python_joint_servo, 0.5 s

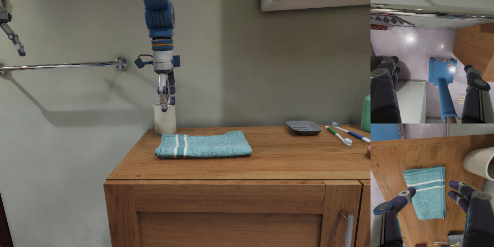R joints 124 14 86 -13 -36 -1, 593 -318 138, 2 0 -100, 100 0 2, 65, tips 0 -42 146, 12 40 147, -12 40 147. L joints 132 0 66 0 -65 90, 659 225 306, 0 0 -100, 0 -100 0, 126, tips 0 75 145, 12 -74 147, -12 -74 147. Torso joints 822. Camera -153 -452 267, 96 11 -25, 10 -99 -5
right.servo_j([2.170, 0.250, 1.503, -0.229, -0.622, -0.024])
right.gripper.move(0.065)
right.move_thumb(0.000, -0.042, 0.146)
right.move_index(0.012, 0.040, 0.147)
right.move_middle(-0.012, 0.040, 0.147)
left.servo_j([2.298, 0.001, 1.149, 0.000, -1.133, 1.568])
left.gripper.move(0.126)
left.move_thumb(0.000, 0.075, 0.145)
left.move_index(0.012, -0.074, 0.147)
left.move_middle(-0.012, -0.074, 0.147)
torso.move(0.822)

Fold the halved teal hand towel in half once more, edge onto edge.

right.servo_j([2.532, 0.375, 1.915, -0.539, -0.613, 0.224])
right.gripper.move(0.072)
right.move_thumb(0.000, -0.045, 0.145)
right.move_index(0.012, 0.044, 0.147)
right.move_middle(-0.012, 0.044, 0.147)
left.servo_j([2.299, 0.001, 1.150, 0.000, -1.132, 1.568])
